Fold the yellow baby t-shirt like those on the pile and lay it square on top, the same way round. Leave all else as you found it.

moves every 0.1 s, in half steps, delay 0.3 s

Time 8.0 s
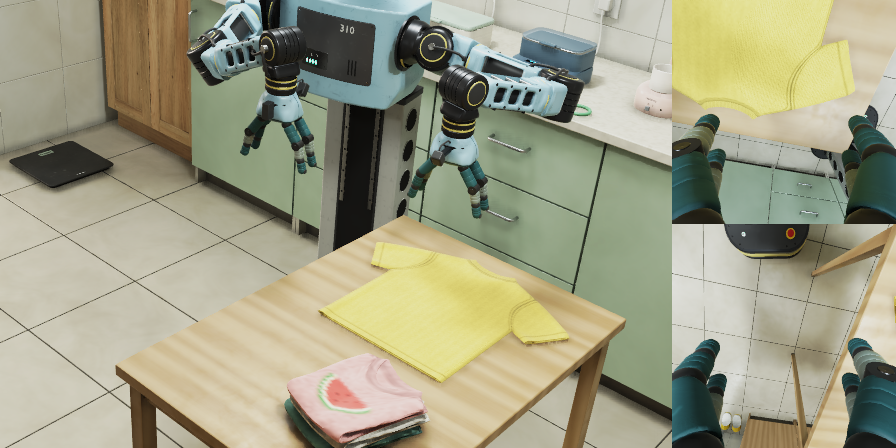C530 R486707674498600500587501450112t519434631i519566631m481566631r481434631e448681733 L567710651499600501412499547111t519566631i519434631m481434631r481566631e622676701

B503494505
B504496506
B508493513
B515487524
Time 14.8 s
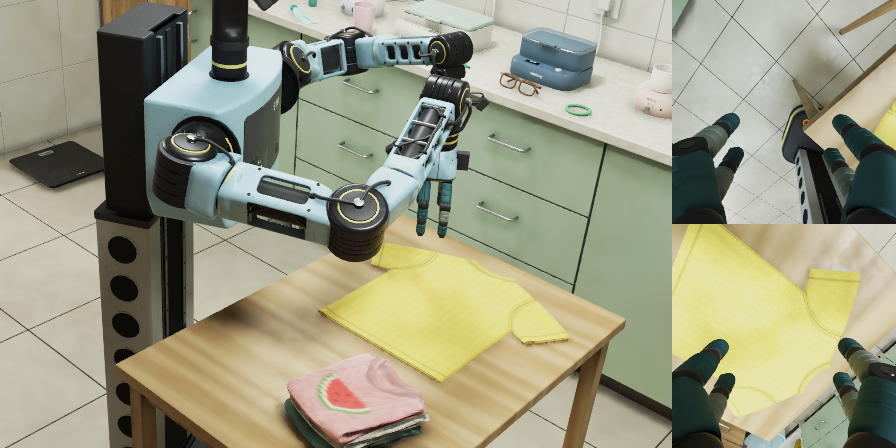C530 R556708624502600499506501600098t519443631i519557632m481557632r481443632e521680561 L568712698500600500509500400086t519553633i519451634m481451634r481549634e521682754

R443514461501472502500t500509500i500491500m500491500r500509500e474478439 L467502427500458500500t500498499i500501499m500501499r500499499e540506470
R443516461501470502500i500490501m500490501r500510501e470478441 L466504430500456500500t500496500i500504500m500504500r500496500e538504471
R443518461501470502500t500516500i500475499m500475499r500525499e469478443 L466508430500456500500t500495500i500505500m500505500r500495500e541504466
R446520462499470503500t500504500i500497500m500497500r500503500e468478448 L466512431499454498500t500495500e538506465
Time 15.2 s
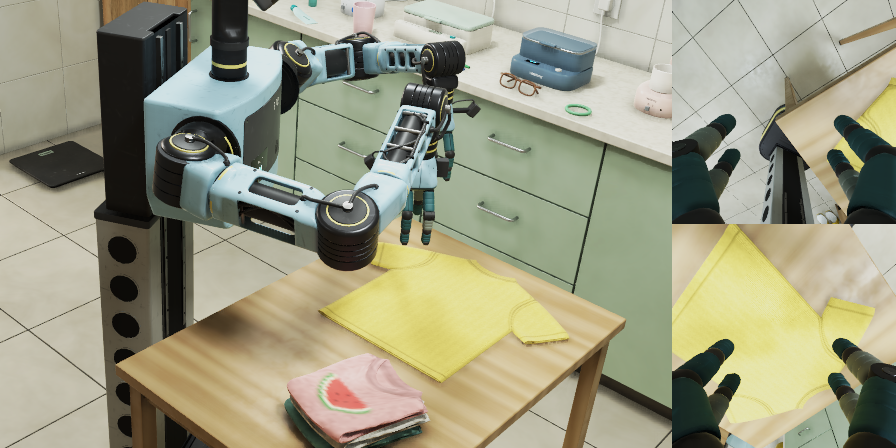C530 R547710617502600499490502600085t519449631i519551631m481551631r481449631e518677551 L563712686500600499532499405086t519552631i519449631m481450631r481550631e527683750

R446522464499470503500t500504500i500497499m500497499r500503499e468478452 L470514430499454498500t500491500i500504500m500504500r500496500e541504461
R450522467501468502500t500502499i500497499m500497499r500503499e467488457 L471514434498454501500t500495500i500505500m500505500r500495500e539502460
R454522468501468502500t500509499i500485498m500485498r500515498 L472512436498454501500t500491500i500510500m500510500r500490500e538496458
R457522471501468502500t500505500i500496500m500496500r500504500 L474512439498454501500t500495500i500505500m500505500r500495500e534494464
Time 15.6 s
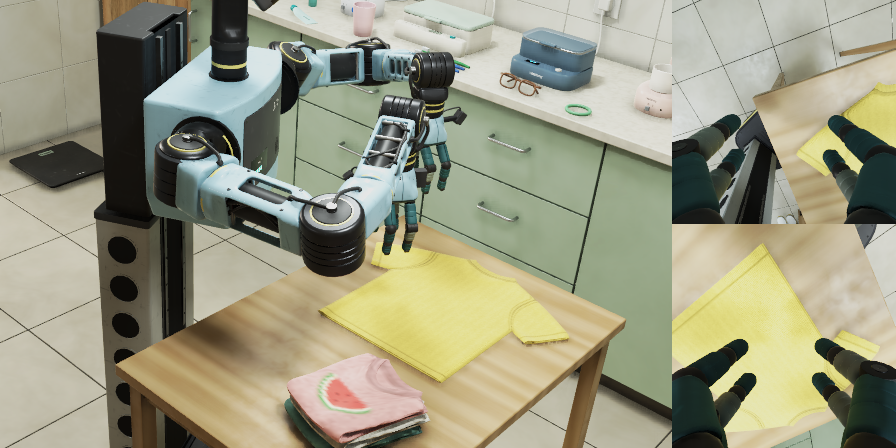C530 R538714611502600499473502596063t519459631i519539632m481539632r481461632e512673541 L558714675501600500556499417075t519545631i519454631m481454631r481546631e534683744

R460524472501470502500t500505500i500497500m500497500r500503500 L473514444500454500500t500495500i500505500m500505500r500495500e533488462
R463524475500472500500t500503500i500496500m500496500r500504500 L474516448500456500500t500495500i500505500m500505500r500495500
R468524476498474501500t500508499i500487498m500487498r500513498 L475516449500458500500t500495500
R472526476498476501500t500504500i500499500m500499500r500501500 L479520454498462501500t500496500i500505500m500505500r500495500
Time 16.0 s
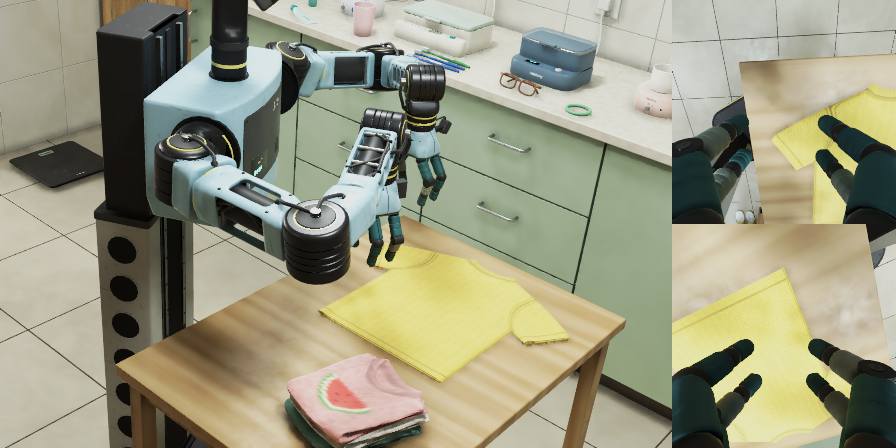C530 R531718606502600500455501589049t519466631i519531631m481531631r481469631e507674535 L554717664501600500576499435060t519537631i519461631m481461631r481539631e540683737

R475528477498478501500t500506500i500493499m500493499r500507499 L483522459498468501500t500497500i500505500m500505500r500495500
R475530479500480500500t500501501i500504501m500504501r500496501 L482528464498472501500t500494499i500509499m500509499r500491499
R477532483500482500500t500500501i500501501m500501501r500499501 L482530468499474498500t500488497i500517496m500517496r500483496
R478532487500482500500t500500501i500503501m500503501r500497501 L481532471499476498500t500497499i500504499m500504499r500496499
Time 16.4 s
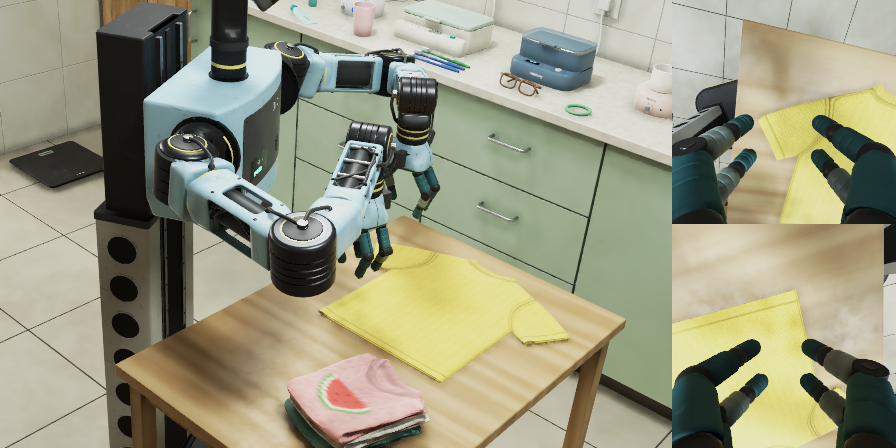C530 R526722602502600499443501582036t519472631i519524630m481524630r481476630e502676530 L551720656501600500589499455049t519532631i519466631m481466631r481534631e544684731

R481532488500484500500t500501500i500499500m500499500r500501500 L482532475499476498500t500502501i500498501m500498501r500502501
R484532491500486500500t500502500i500499500m500499500r500500499 L486532480500478500500i500494502m500494502r500506502
R486530492500486500500t500502500i500498500m500498500r500502500 L487532481498480501500
R489528493500488500500i500499500m500499500r500501500 L491528486498482501500
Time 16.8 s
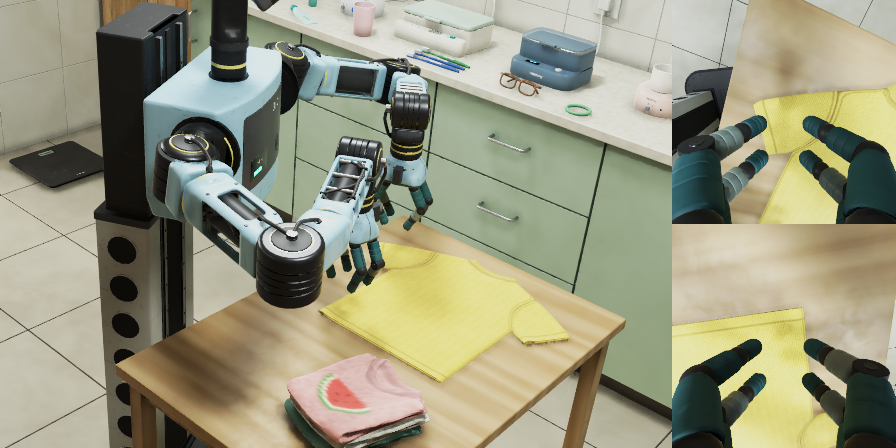C530 R522729599502600500434501575036t519473632i519525631m481525631r481475631e498679527 L548726651501600500595499470037t519527631i519474630m481474630r481526630e546687726

R493524494500490500500t500502499i500499500m500499500 L491526488498484501500i500499500
R493520494500492500500 L491522493500488500500i500501500
R494516496500492500500 L493518494500490500500i500501500
R495510498 L496512495
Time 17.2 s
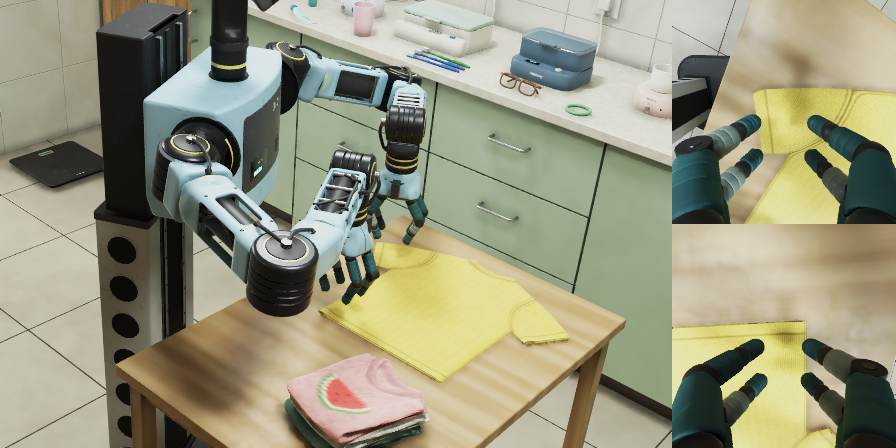C530 R521733597502600500429501570032t519475631i519524631m481524631r481476631e496681526 L547731648501600500598499480041t519529631i519472631m481472631r481528631e546690724

L497506497500496500500
hold
hold
hold
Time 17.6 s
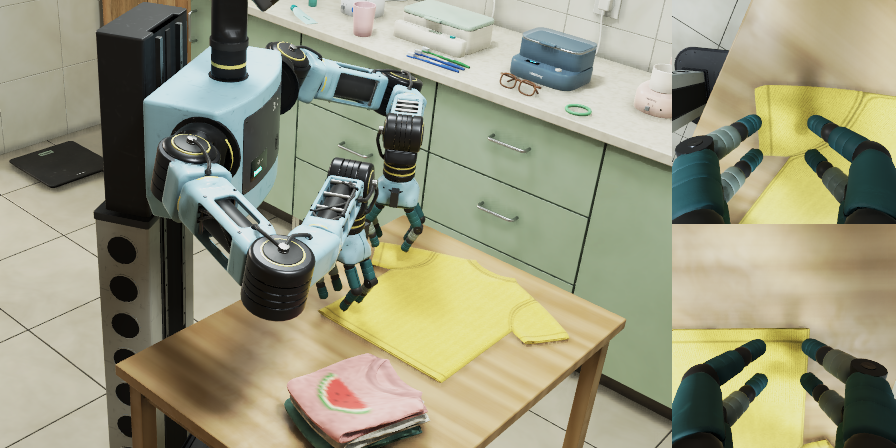C530 R520735597502600500426501568031t519477631i519524631m481524631r481476631e495682525 L546734647501600500599499484040t519529631i519472631m481472631r481528631e546691723

hold
hold
L498498501
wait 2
R497504499 L497502503
R497508499 L497506503
R497514499 L496512501
R498516501 L497516499
R498520501 L497518499
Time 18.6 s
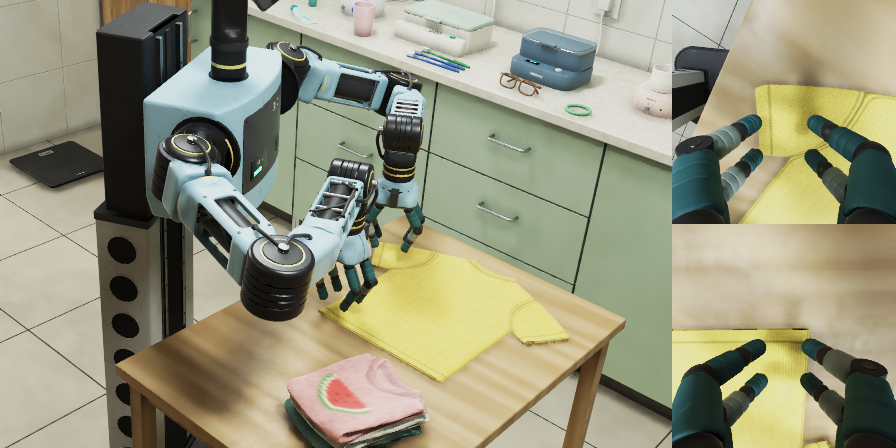C530 R520736597502600500426501568031t519477631i519524631m481524631r481476631e495682525 L546734648501600500599499484040t519529631i519472631m481472631r481528631e546691723

R498520501 L497518499
R498518501 L498514501
R498512501498500501500 L498512501499498498500
R498508501
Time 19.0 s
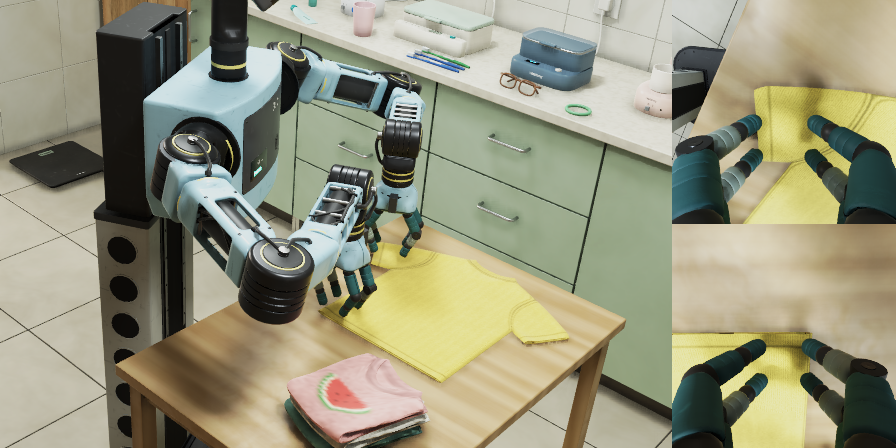C530 R520739597502600500426501568031t519477631i519524631m481524631r481476631e495684525 L546737647501600500599499484040t519529631i519472631m481472631r481528631e546693723

hold
L498500501500500500500
hold
hold
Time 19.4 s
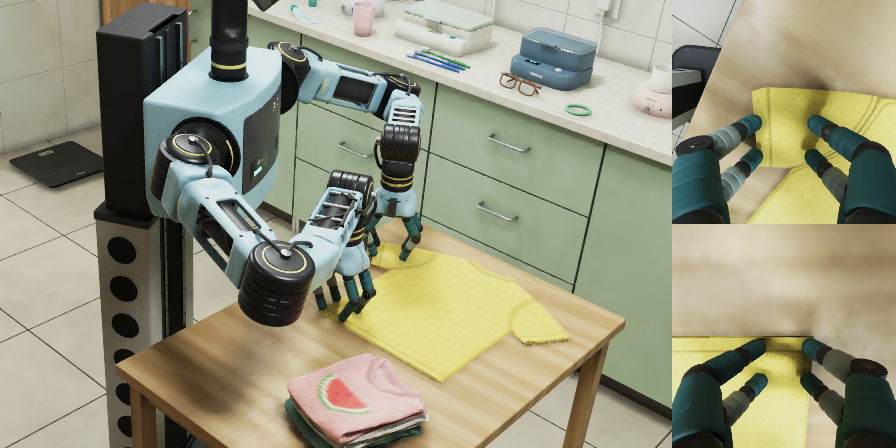C530 R520741597501600499426501568031t519477631i519524631m481524631r481476631e495684526 L546739648501600500599499485040t519529631i519472631m481472631r481528631e546693724

L500500500
R498502501 L500502500
R498504501 L498504501
R498506501 L498506501
L498506501
R498504501 L498506501
R498506501 L498504501
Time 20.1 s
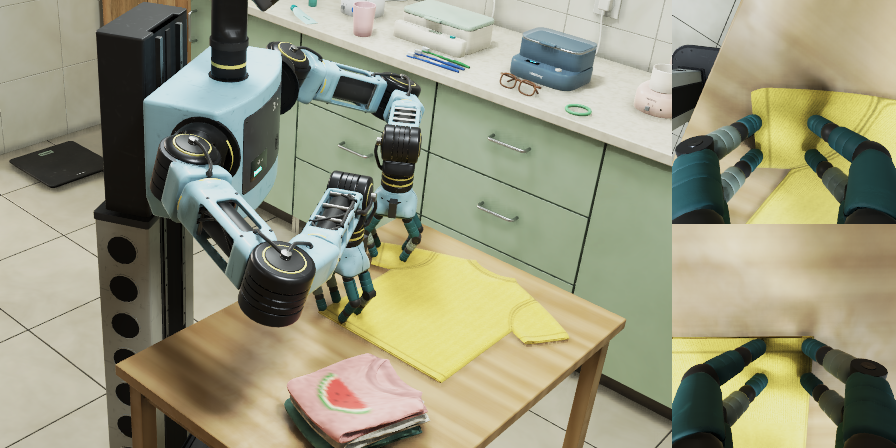C530 R520741597501600499426501568031t519477631i519524631m481524631r481476631e495685526 L546739648501600500599499485040t519529631i519472631m481472631r481528631e545694724

Rt500499501 L498504501
Ri500501500 L498506501i500499500m500501500
Rm500501500 Lt500499500
R500504500 L500504500r500499500
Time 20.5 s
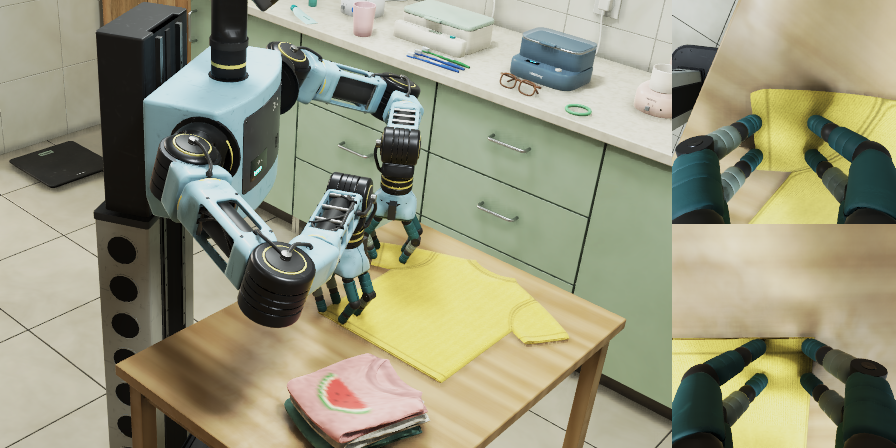C530 R520742597501600499426502568031t519476631i519523631m481524631r481476631e495685526 L546740648501600500599499485039t519529631i519473631m481472631r481529631e545694724

hold
Rt500502499i500496499m500496499r500503499 Lt500496499i500505499m500506499r500494499
R500504500t500507498i500489497m500489497r500511497 L503504501t500489497i500515496m500516496r500484496
R502504499t500514496i500478493m500478493r500521493 L504502501t500481494i500529490m500529489r500471489
R501502497t500521492i500470486m500470486r500530486 L504502501t500474489i500538481m500537480r500462480
R501502497t500522490i500469482m500469482r500531483 L504500499t500479491i500530484m500529484r500470484
Rt500513495i500482491m500479489r500521490 L504500499t500489497i500515494m500518492r500482492
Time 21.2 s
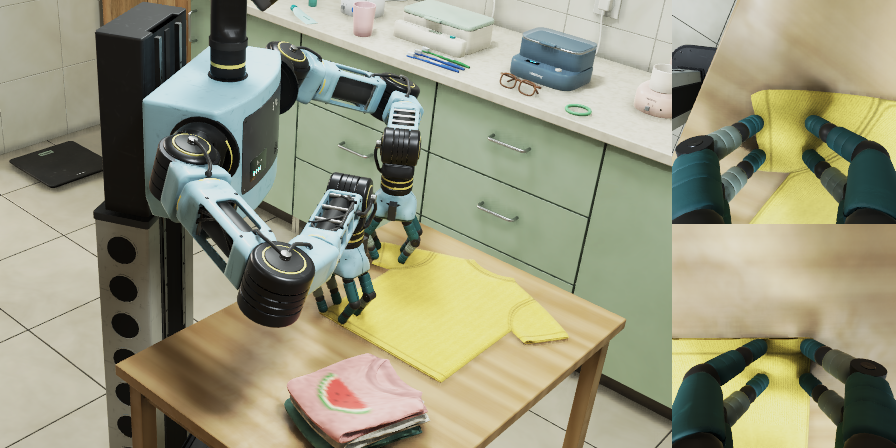C530 R521742596501600499426502568014t519483629i519514628m481514628r481485628e495685526 L546741648501600500599499485016t519518628i519486627m481486628r481515628e545694724

R501502497t500510497i500486494m500483492r500517493 L504502499t500491498i500511496m500514495r500486495
R503504497t500509497i500489495m500485493r500514494 L504504501t500492499i500509497m500513496r500488496
R503504497t500512495i500484492m500481490r500518491 L504506501t500489496i500514493m500517492r500484492
R503504497t500511496i500485493m500482492r500517492 L506506500t500490496i500513494m500515493r500485493
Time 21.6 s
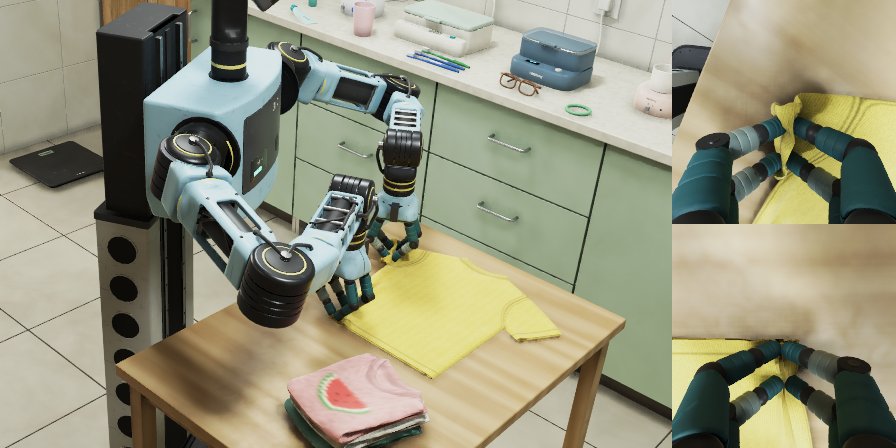C530 R521742596501600499426501568000t519490628i519506626m481508627r481492627e495685526 L547741647501600500599499485001t519511627i519494626m481492627r481508627e545694723

R503504497t500516492i500478487m500475485r500524486 Lt500485493i500520489m500522487r500478487
R504504494t500517491i500477486m500474484r500525485 L508506499
Rt500522487i500471479m500467477r500532477 Lt500479489i500529481m500531479r500469479
R504504494t500523486i500469477m500466475r500533476 L508504499t500477487i500530478m500532476r500468476
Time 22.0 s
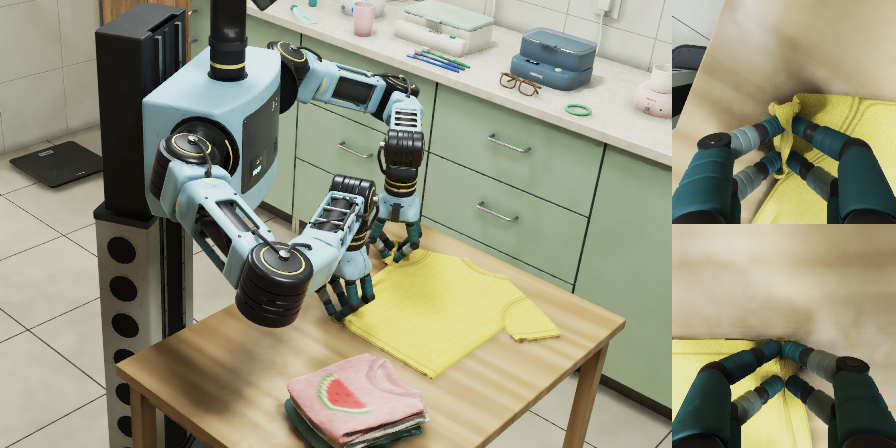C530 R521742596501600499426501568000t519491628i519506627m481509628r481492628e494685526 L548741647501600500599499485001t519511628i519494626m481492627r481508628e545694723

R505504496r500533475 L506504498i500531478m500533476r500467476
R505504496 L508504499
R505504496
hold
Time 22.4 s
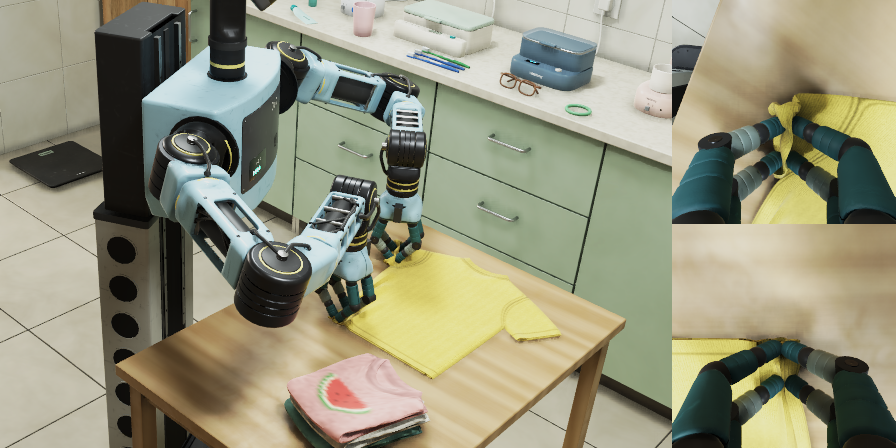C530 R522742595501600500426501568000t519491628i519505627m481508628r481492628e494685525 L549741647501600500599499485000t519510628i519494626m481492627r481508628e545694723

Lt500476486
hold
L500504500
hold
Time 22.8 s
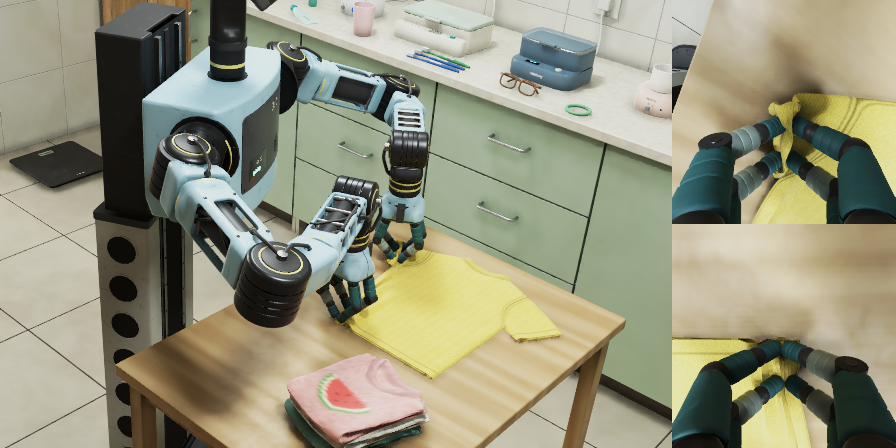C530 R523742595501600500426501568000t519491628i519505627m481508628r481492628e494685525 L550741647501600500599499485000t519510628i519494626m481492628r481508628e546694723

hold
R500502500 L500500500500502500500
R500498500 L501494502500506500500
R500494500 L500486500500508500500
R500490500502500499500 L500478500500510500500i500531477m500533475r500467475
R500486500 L501474497500512500500
R500482500 L503470497500514500500
R500482500 L504470494500516500500
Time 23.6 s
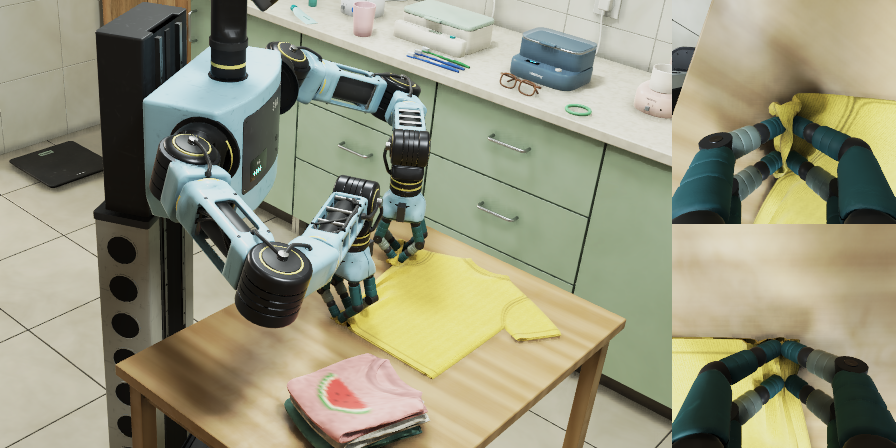C530 R523742595501600500426501568000t519491628i519505627m481508628r481492628e494684525 L550740647501600500598499482000t519511628i519495626m481493628r481508628e546693723

R500484500 L508468493500520500500
R500484500 L509470490500522500500
R500486500 L514472486500522500500
R501488497 L515476482500520500500
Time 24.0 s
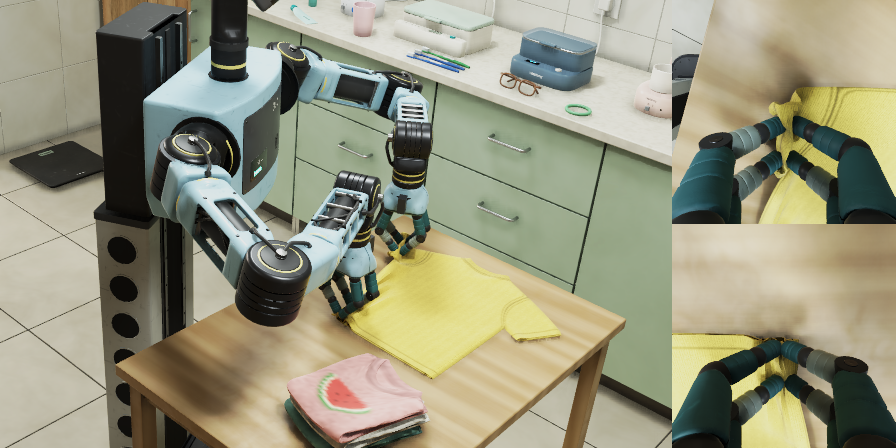C530 R523739595501600500426501568000t519491628i519505627m481508628r481492628e494683525 L551735646501600500596499474000t519511628i519495626m481493628r481508628e547691722

R503490497 L516478479500520500500
R503492497 L515482482500516500500
R504494499 L512486487500514500500
R502496499
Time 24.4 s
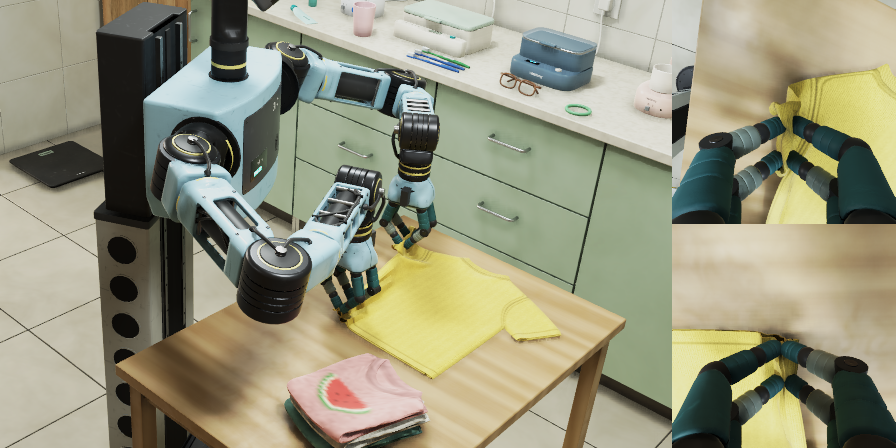C530 R524737594501600500426501568000t519491628i519505627m481508628r481492628e494682525 L554730643501600500592499460000t519511628i519495626m481493628r481508628e549689719

hold
R498498501 L500498500
hold
hold
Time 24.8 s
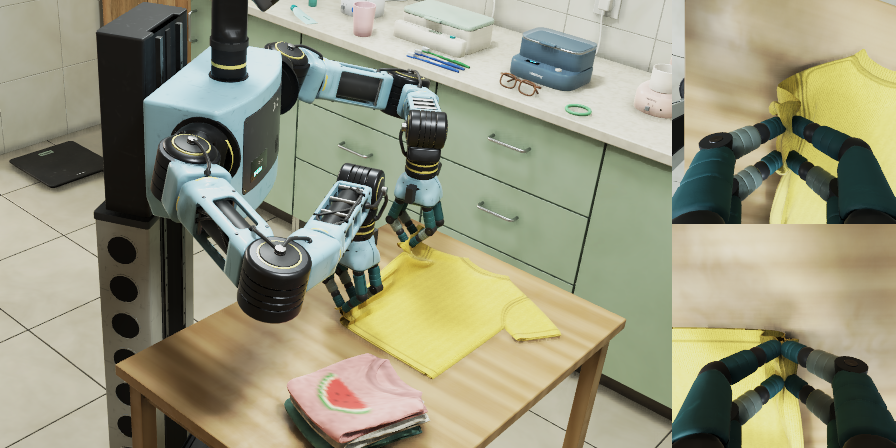C530 R524736594501600500426501568000t519491628i519505627m481508628r481492628e494682525 L555728641500600500589500455000t519511628i519495626m481493628r481508628e550688717

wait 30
Rt500523486
hold
hold
hold
hold
hold
hold
hold
hold
hold
hold
hold
hold
hold
hold
hold
hold
hold
hold
hold
hold
hold
Rr500534475
hold
hold
hold
hold
hold
hold
hold
hold
hold
hold
hold
R500498500 L501500496500504500500
R502498499 L504500492500510500500
R503498497 L509498488500516500500
R502498495 L512498487499520498500
R504498494 L515496484499522498500
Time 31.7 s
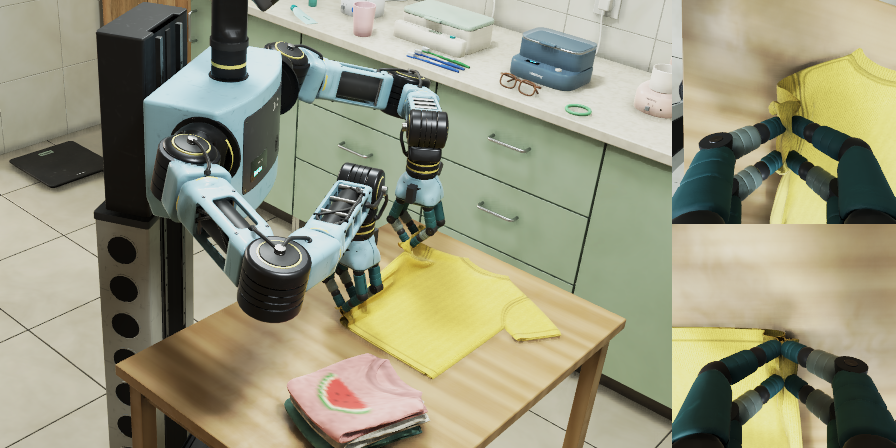C530 R524736594501600500426501568000t519491628i519505627m481508628r481492628e494682525 L556728641501600500588499453000t519511628i519495626m481493628r481508628e550688716

R506498493 L517498483499524498500
R506498493 L520496480500528500500
R507498491499500498500 L524496478500530500500
R507500491 L525496476500534500500
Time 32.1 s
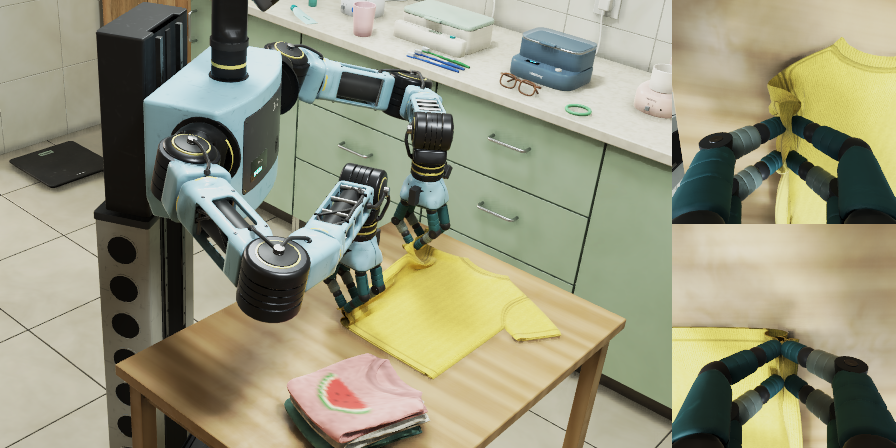C530 R525736593501600500426501568000t519491628i519505627m481508628r481492628e494682524 L559728638501600500582499443000t519511628i519495626m481493628r481508628e551688713

R509500490 L523498477497534499500
R510500492 L523504477497536499500
R510502492 L524508478499534498500
R510504492 L524514478499534498500
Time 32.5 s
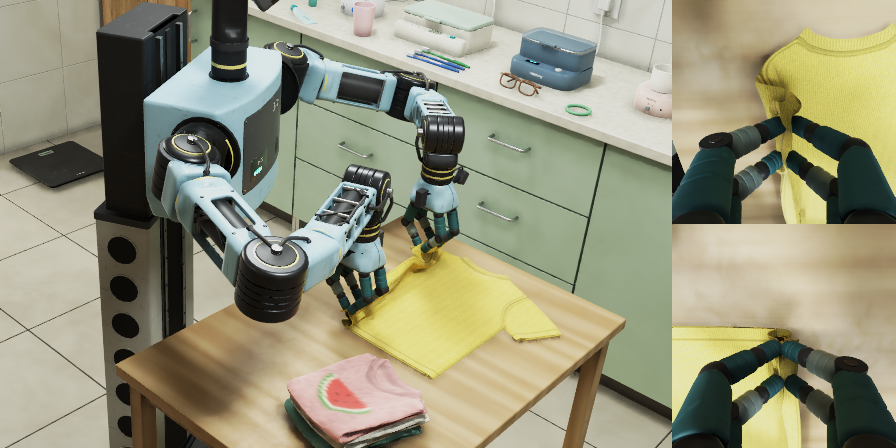C530 R527736591502600500426501568000t519491628i519505627m481508628r481492628e493682524 L563727634500600500570500428000t519511628i519495626m481493628r481508628e552687709

R509508490 L524518478499534498500
R507510491 L521524477499532498500
R508512493 L520526480499530498500
R506512493 L519526482500526500500
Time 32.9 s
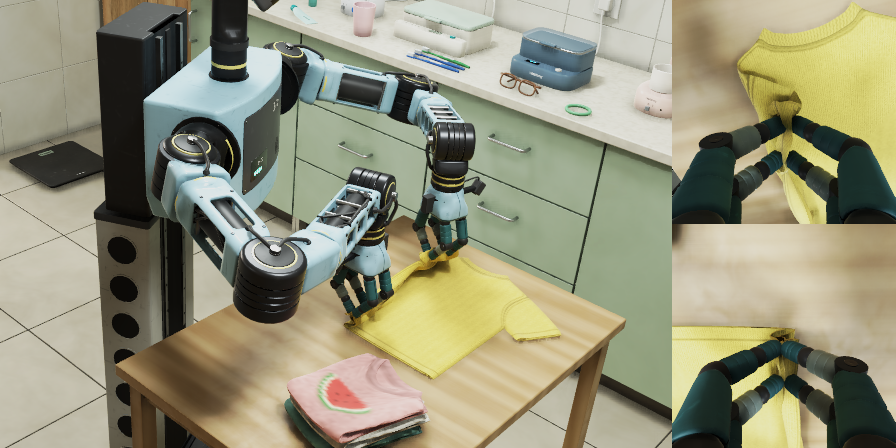C530 R529737590502600500426501568000t519491628i519505627m481508628r481492628e492682524 L568730629500600499552499414000t519511628i519495626m481493628r481508628e553686705

R504510494 L518524485500522500500
R502508495 L516522486499518498500
R503508497 L511518490499514498500
L506510493497510499500
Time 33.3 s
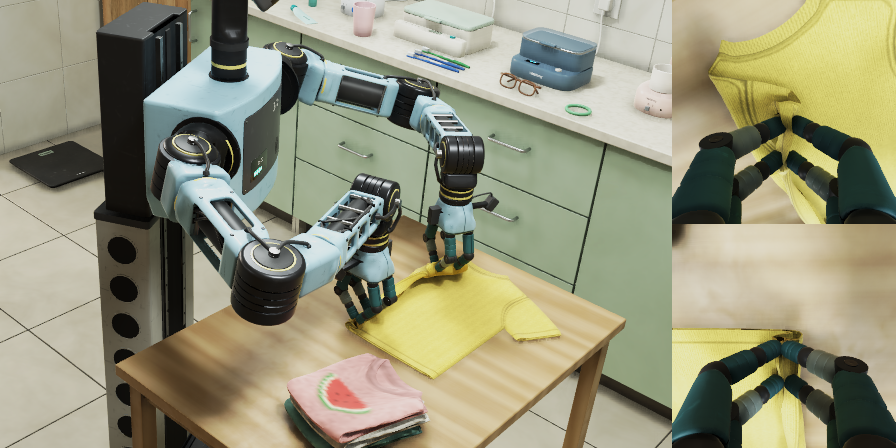C530 R530738588502600500426501568000t519491628i519505627m481508628r481492628e492682523 L571734626500600499540499408000t519511628i519495626m481493628r481508628e553687701

hold
R498500501 L500500500
hold
hold
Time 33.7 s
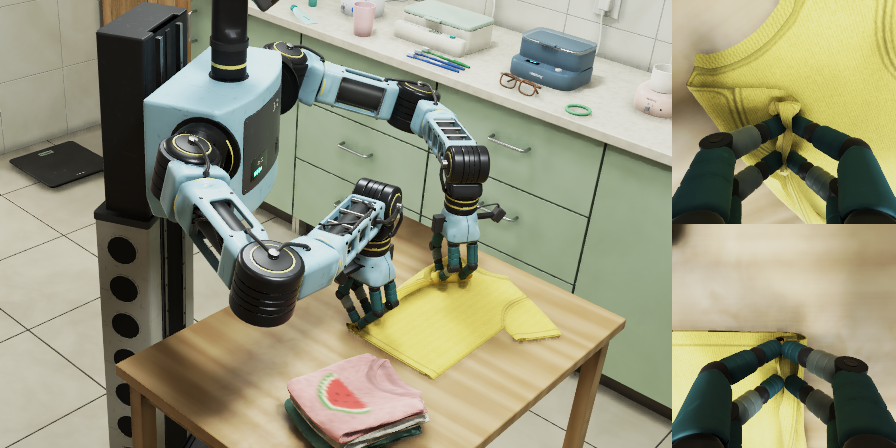C530 R531740588502600500426501568000t519491628i519505627m481508628r481492628e492683523 L572737625500600499533499406000t519511628i519495626m481493628r481508628e553688700

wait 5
Rr500534474
hold
Rm500466475
R497500503 L497502503
R493500505 L496504506
R492500507 L495506508502500499500
R492498507m500466474 L495504510
R494498507 L495504508
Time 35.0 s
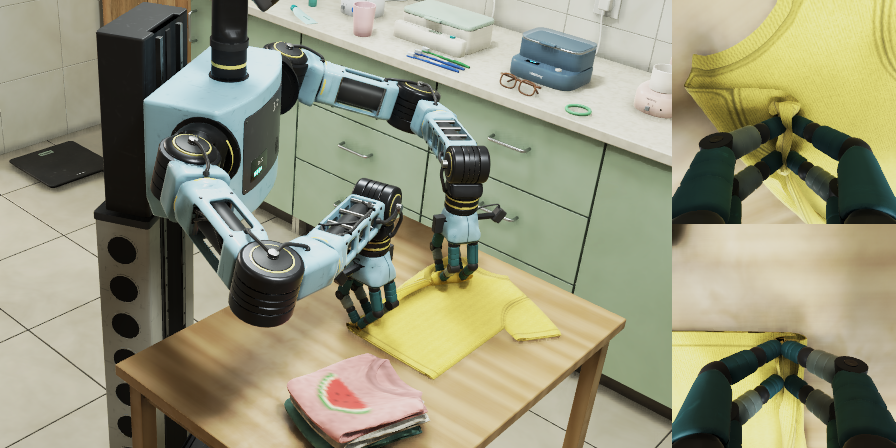C530 R531740588502600500426501568000t519491628i519505627m481508628r481492628e492683523 L572737625501600498533498406000t519511628i519495626m481493628r481508628e553688700

R495498504 L496502508
R495500504 L496502506
Rt500521488i500472480m500468478r500532478 L495502504t499478487i500528480m500531478r500469478
R496500501t500516492i500478487m500475485r500525485 Lt499482491i500523486m500525484r500475484
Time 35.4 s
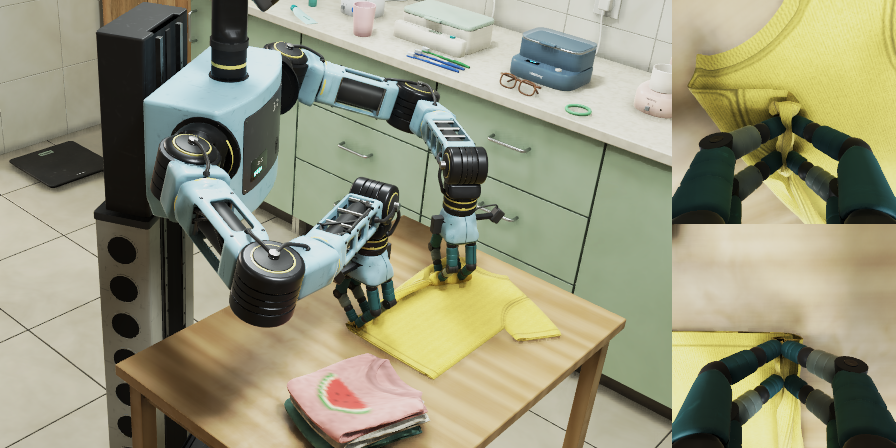C530 R530740589502600500426501568000t519491628i519505627m481508628r481492628e492683523 L572738626501600499533499406000t519511628i519495626m481493628r481508628e553688701

Rt500513494i500482490m500479488r500521488 Lt500484493i500520489m500523487r500477487
R496498501t500508497i500489495m500486493r500514493 Lt500489496i500513494m500516492r500484492
R496498501t500498500i500503501m500500499r500501499 Lt499500500i500499501m500501500r500499500
Rt500491502i500513504m500510503r500491502 Lt500508502i500488504m500489503r500510503
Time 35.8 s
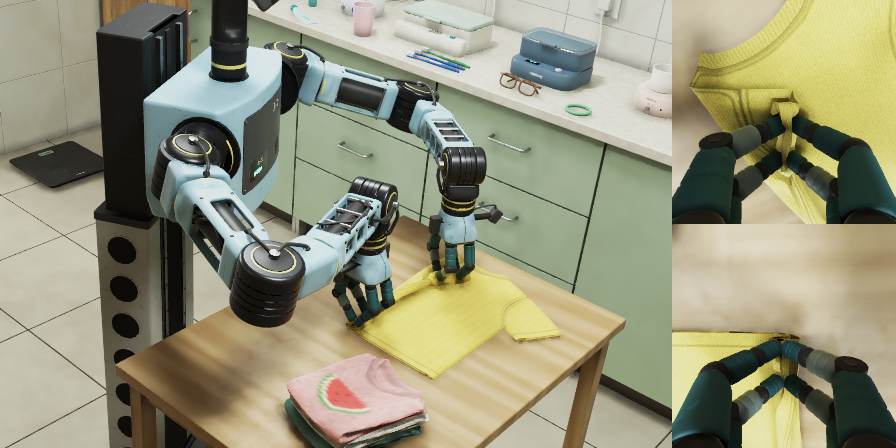C530 R529740589502600500426501568000t519491629i519505627m481507628r481491629e492683523 L571738627501600499533499406000t519511629i519494627m481493628r481508628e553689702

Rt500490502i500515504m500512503r500489502 Lt500509502i500486504m500487503r500512503
Rt500492502m500512503r500489503 Lt500508502i500487503m500488503r500512503
Rt500497501i500505501m500506501r500495501 Lt500503501i500494501m500494501r500505501
Rm500502500 Lm500499500
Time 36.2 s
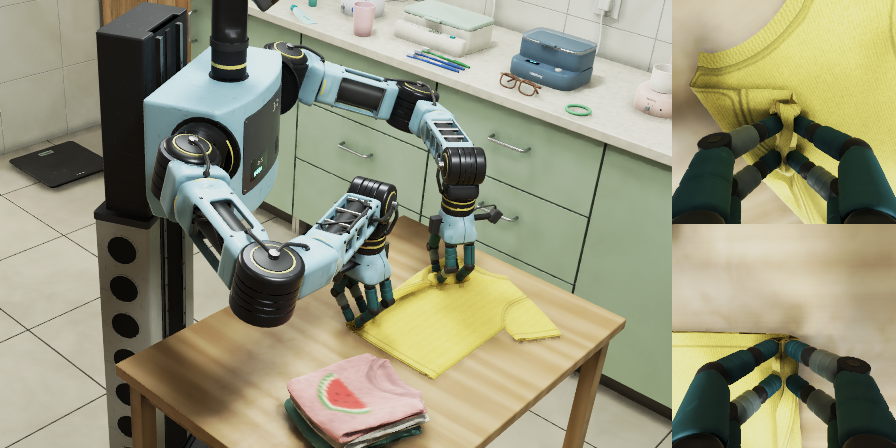C530 R529739589502600500426501568015t519483630i519514630m481514630r481486630e492683523 L571738627501600499533499406014t519517631i519486630m481486630r481515630e553689702

Rt500495500i500506500m500506500r500494500 Lt500505500i500494500m500495500r500505500
Li500495500
L499498503
Rt500498500i500502500m500502500r500498500
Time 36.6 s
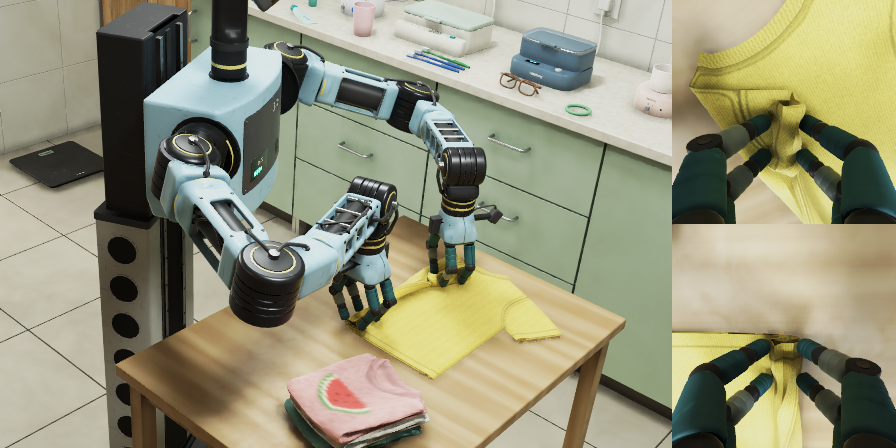C530 R529739589502600500426501568025t519479631i519520631m481521631r481480631e492683523 L571738627501600499533499406025t519521631i519479631m481480631r481521631e553689702

Rt500494500i500505500m500505500r500495500 Lt500505500i500495500m500495500r500505500
Rt500494500i500506500m500506500r500494500 L498498501t500506500i500494500m500494500r500506500
Rm500505500
hold
hold
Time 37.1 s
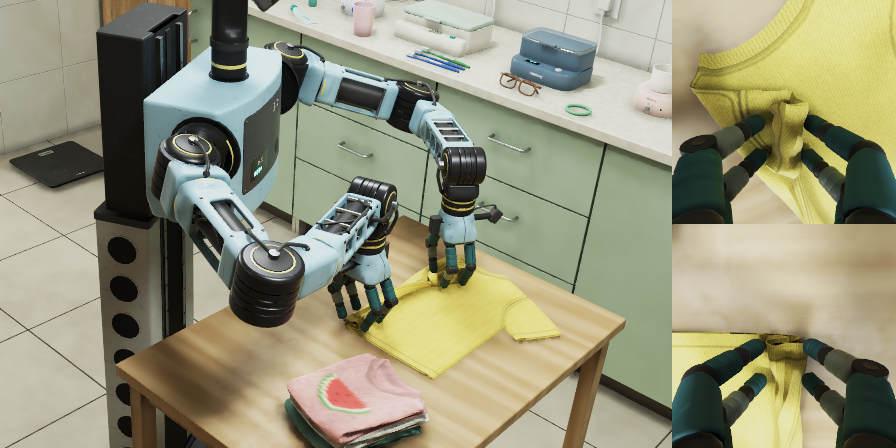C530 R529739589502600500426501568038t519473631i519527631m481527631r481473631e492683523 L571738627501600499533499406037t519527631i519474631m481474631r481526632e553689702

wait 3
R497500503497500497500 L497498499
R494500507493500494500 L499498498
R492500507491500493500 L501498496
R492500507490500491500 L502498493
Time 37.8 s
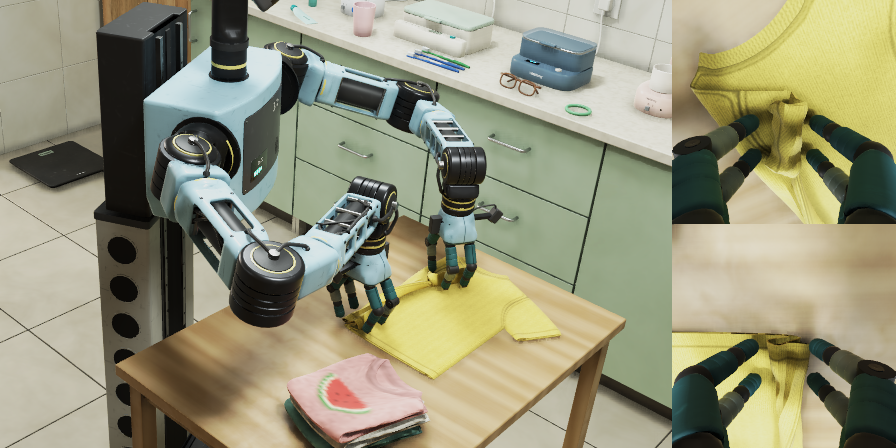C530 R529740589502600500426501568045t519470631i519530631m481530631r481470631e492683523 L571738627501600499533499406044t519530631i519470631m481470631r481530631e553689702

R494500507490500491500 L501498491
R494500507492500490500 L501498491
R496502506493500492500 L502498493
R497502503493500492500 L502500493500500500500
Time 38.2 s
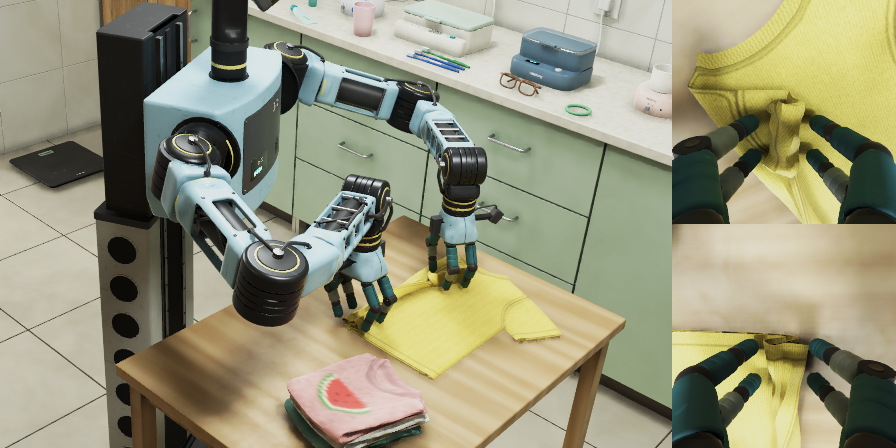C530 R528740590506600495427508567045t519470631i519530631m481530631r481470631e493683524 L572738626501600499533499406044t519530631i519470631m481470631r481530631e553688700

R500502500 L502500493
R503500497497500497500 L500500494
R505500496 L502498493
R505500496497500499500 L502498493
